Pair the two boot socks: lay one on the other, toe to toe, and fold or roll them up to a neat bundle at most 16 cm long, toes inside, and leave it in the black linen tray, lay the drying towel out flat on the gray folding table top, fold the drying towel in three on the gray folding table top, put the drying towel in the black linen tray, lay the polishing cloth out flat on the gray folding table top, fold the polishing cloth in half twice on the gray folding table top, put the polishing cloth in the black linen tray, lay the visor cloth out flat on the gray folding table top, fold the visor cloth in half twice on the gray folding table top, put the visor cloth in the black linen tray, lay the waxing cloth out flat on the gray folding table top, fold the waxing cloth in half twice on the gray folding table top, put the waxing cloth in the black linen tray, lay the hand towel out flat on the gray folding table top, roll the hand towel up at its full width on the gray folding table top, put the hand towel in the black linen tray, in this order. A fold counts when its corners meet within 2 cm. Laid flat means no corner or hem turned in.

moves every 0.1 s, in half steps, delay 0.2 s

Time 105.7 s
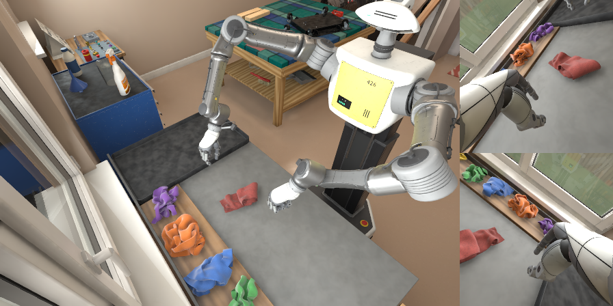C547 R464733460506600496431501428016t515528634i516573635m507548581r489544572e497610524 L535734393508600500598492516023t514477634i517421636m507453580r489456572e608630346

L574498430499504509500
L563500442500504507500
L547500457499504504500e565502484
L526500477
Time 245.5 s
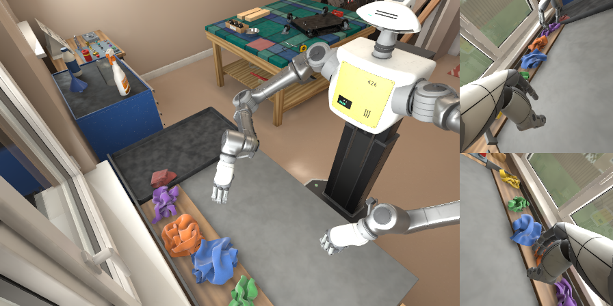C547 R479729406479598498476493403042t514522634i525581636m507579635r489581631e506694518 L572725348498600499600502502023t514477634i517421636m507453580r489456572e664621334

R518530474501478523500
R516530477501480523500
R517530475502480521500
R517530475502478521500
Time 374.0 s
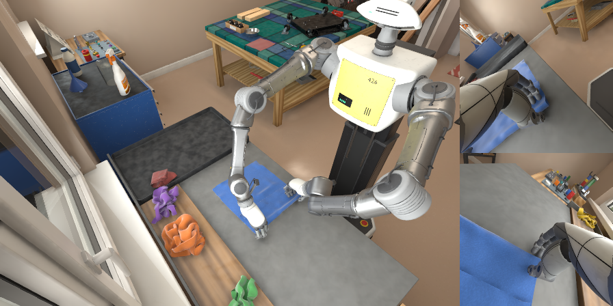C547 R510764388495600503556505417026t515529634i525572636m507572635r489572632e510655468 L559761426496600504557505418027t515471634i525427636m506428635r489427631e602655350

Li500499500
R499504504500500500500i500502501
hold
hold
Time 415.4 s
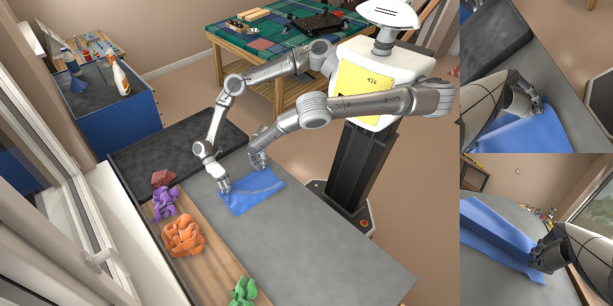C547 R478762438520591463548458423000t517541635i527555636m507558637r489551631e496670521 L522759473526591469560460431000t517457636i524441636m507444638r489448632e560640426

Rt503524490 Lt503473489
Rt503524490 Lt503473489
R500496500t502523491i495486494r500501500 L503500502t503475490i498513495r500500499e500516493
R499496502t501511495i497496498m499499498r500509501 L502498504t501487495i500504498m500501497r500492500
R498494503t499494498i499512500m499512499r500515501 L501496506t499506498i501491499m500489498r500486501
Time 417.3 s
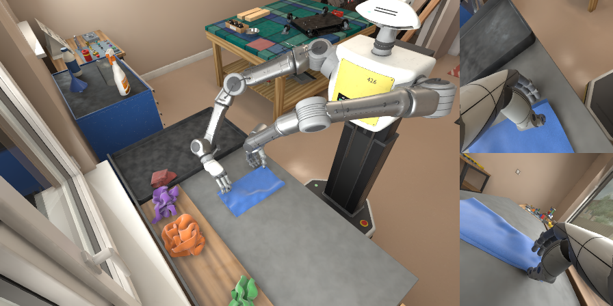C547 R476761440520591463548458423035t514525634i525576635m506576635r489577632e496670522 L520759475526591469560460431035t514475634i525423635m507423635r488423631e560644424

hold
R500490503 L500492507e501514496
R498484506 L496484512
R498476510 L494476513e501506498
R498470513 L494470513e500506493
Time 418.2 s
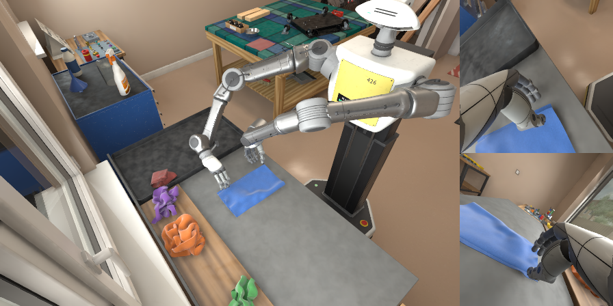C547 R474756443520591463548459423035t514525634i525576635m506576635r489577632e495665526 L519753478525592469561460431035t514475634i525423635m507423635r488423631e560643423

R492476519513510506500 L536466445514494512500
R493480520513510506500 L544464433514494512500
R493482520513510506500 L553468422515496510500
R492482521513510506500 L557472415515496510500
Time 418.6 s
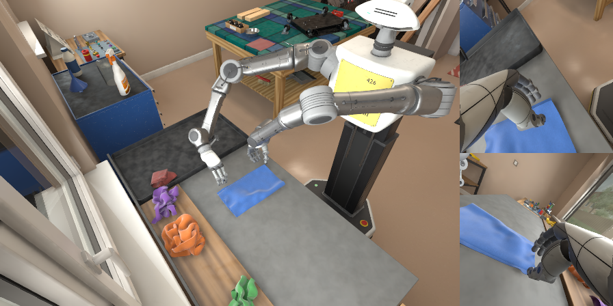C547 R472751447514594470544466417035t514525634i525576635m506576635r489577632e493657531 L523746472518596477565471430035t514475634i525423635m507423635r488423631e561628417

R492482521511510505500e499466509 L558476414513494509500e525462415
R495482521511510505500 L557476415512494511500
R496482519513510506500 L553482418512494511500
R496484519513512506500 L550488425511496508500e546514379
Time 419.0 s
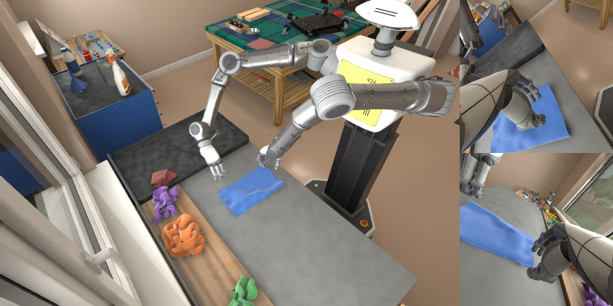C547 R469748452508597477539476411035t514525634i525576635m506576635r489577632e493649535 L534740455510599488570484430035t514475634i525423635m507423635r488423631e566614404

R492484519509512504500 L545490429508494506500e552518385
R493486520510514502500 L544490431504492505500e554516399
R495484518510514502500 L544492433502490504500e557516405
R496484519510514502500 L546494435503490502500
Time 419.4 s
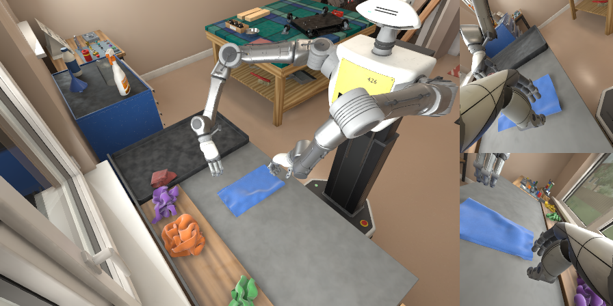C547 R467745456503599485532485407035t514525634i525576635m506576635r489577632e493642538 L544737439503600495574495433035t514475634i525423635m507423635r488423631e576613382

R497488518509514501500 L547496433503490502500
R496490517509514501500 L546498432503490502500
R496490517510514502500 L544498431503490502500
R498490516510514502500 L542498434502490504500e569512436
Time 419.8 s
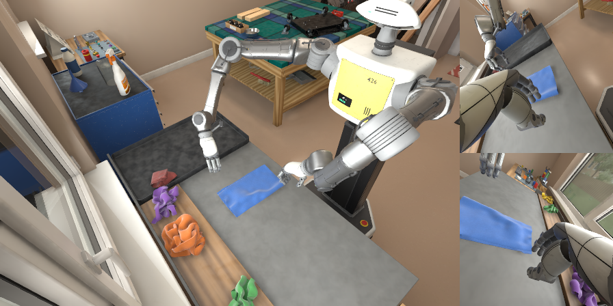C547 R466743461500600492522492403035t514525634i525576635m506576635r489577632e493636541 L553735425500600498578498438035t514475634i525423635m507423635r488423631e588615364

R498490513508512503500 L535498447502492504500
R499492509506508502500 L526498462
L515500479500498500500
hold
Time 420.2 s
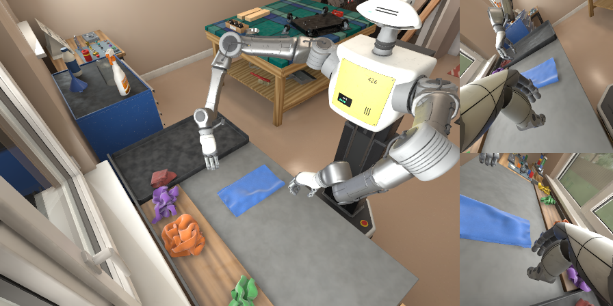C547 R464741464498600498512499401035t514525634i525576635m506576635r489577632e494631542 L561735412497600500583502444035t514475634i525423635m507423635r488423631e603617351

hold
R502498501500502500500
hold
hold
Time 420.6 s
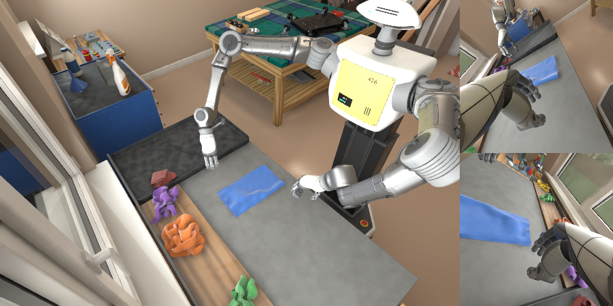C547 R464741465498600500511500401035t514525634i525576635m506576635r489577632e494630541 L563735409497600500583502444035t514475634i525423635m507423635r488423631e606617348

hold
hold
R513500482500494500500t500502500i500498500m500498500r500498500 L491506520500504500500t500497500i500502500m500504500r500503500
R524502463500490500500t500506499m500499500 L479512544500508500500t501496500i500503500m500505500r500504500e455514529
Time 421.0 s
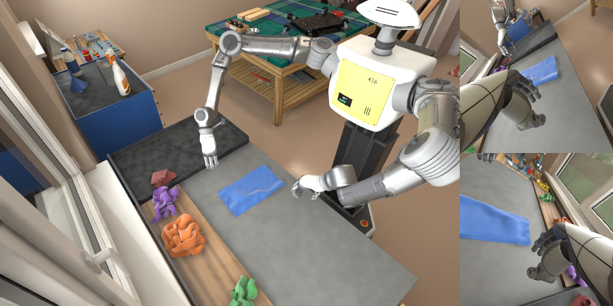C547 R464741465498600500510500401035t514525634i525576635m506576635r489577632e494630542 L563735409497600500583502444035t514475634i525423635m507423635r488423631e606617348

R533506440500484500500t500501500i500501500 L467522567500512500500i500503500m500505500r500504500
R541510424500480500500t500502500i499500500 L457528585500516500500t501497500i500503500m500505500r500504500e420534558
R542508420500478500500t500509498i499495499m500497499 L455530588500518500500t500497500i500503500r500504500
R541506424499478502500t500499500i500500501m500499500 L460530582502518501500i500503501e438542557
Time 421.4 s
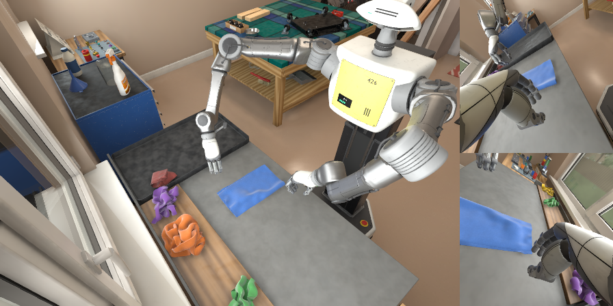C547 R469742456498600500519500402031t515528634i525575635m506575635r489575632e493632536 L557739420498600500579502439028t515471634i525426635m507428635r488427631e598620354

R541506428499478502500i501500500 L467530572502518501500t500497501i500503501
R539504434500478500500i501502501 L470524564500518503500t500497500i500501500m500501500
R535502439500478500500 L476522554500518503500t501488497i499506498m500503499
R535504444500478500500 L483524542502516501500t500498500i500502500m499500500
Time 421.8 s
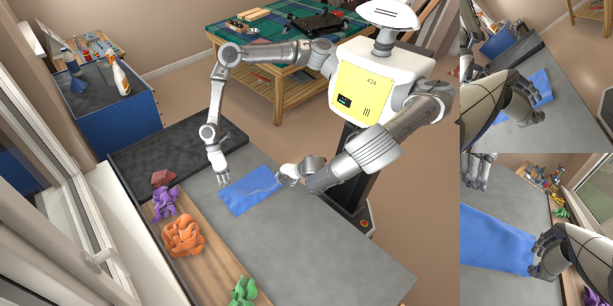C547 R477744440498600499535500406029t515528634i525574635m506574635r489575632e492634522 L548746436498600500570501429022t515468634i525430636m507431635r488431631e583627367

R533506453500478500500 L489524526500516500500t500502500m500499500
R530506457499482502500 L495522514499514502500i501498501
R528506464499488502500 L501520506t499503501i500499500
R529504466500494500500 L504518501502502501500
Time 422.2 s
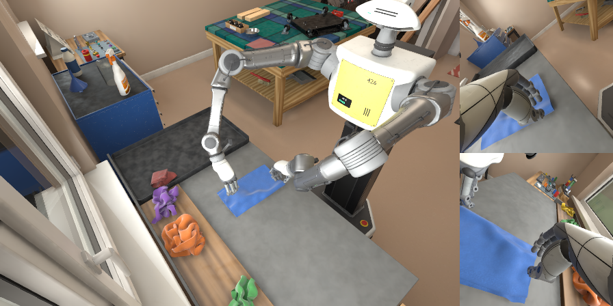C547 R484746429498600499549500413031t515527634i525574636m506574635r489575632e493636509 L544751444498600500561501421017t516465634i525432636m506432635r488431631e579636371

R527502468 L504518501
R525502468500498500500 L503518500
R522502472 L501518498
R519502477500496500500 L503518500
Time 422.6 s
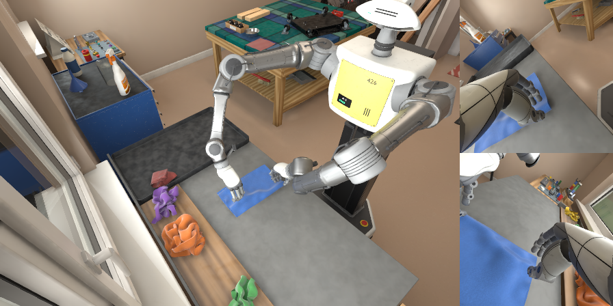C547 R489747422498600499553500415031t515527634i525574636m506574635r489575632e494638503 L544755444498600501559502419020t516467635i525431636m507431635r488431631e579642370

R517502480 L502518501
R514502483499498502500 L500516500
R511500488499498502500 L500512500
R507500493500498500500 L502506501
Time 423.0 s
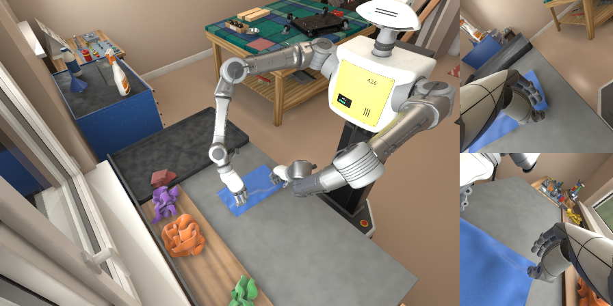C547 R492748417498600499555500416031t515527634i525574636m506574635r489575632e495639498 L544760444498600501559502419020t516467635i525431636m507431635r488431631e580646370

L502502501
hold
hold
hold
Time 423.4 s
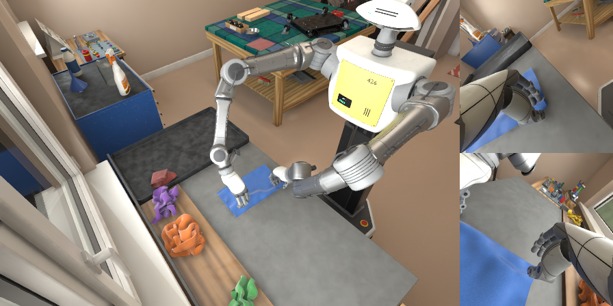C547 R493748415498600499556500417031t515527634i525574636m506574635r489575632e495640496 L543761444498600501559502420020t516467635i525431635m507432635r488431631e580649370

hold
hold
L503500500
L503502500
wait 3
Li501500500m499499501
hold
hold
